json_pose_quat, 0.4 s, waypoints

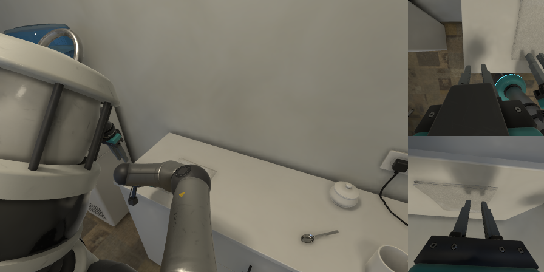R 436 215 48, 64 1 -77, 0 100 1, 25. L 415 399 114, 18 2 -98, 9 -100 0, 25. Camera 18 -227 676, 70 41 -58, 48 -88 -4
{"right": {"position": [0.436, 0.215, 0.048], "rotation": [0.341, 0.000, 0.940, 0.004], "gripper": 0.025}, "left": {"position": [0.415, 0.399, 0.114], "rotation": [0.006, -0.995, -0.046, -0.088], "gripper": 0.025}}

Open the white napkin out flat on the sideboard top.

{"right": {"position": [0.442, 0.229, 0.027], "rotation": [0.341, -0.011, 0.940, 0.009]}, "left": {"position": [0.415, 0.400, 0.114], "rotation": [0.006, -0.995, -0.047, -0.088]}}
